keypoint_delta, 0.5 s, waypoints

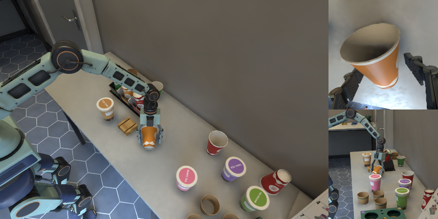R -22 875 501, 0 95 -30, 100 0 2, 91. Base. Camera 915, 5 78 63, 100 -6 0

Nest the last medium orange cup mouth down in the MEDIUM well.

R502501417503503635491503634 B500500500
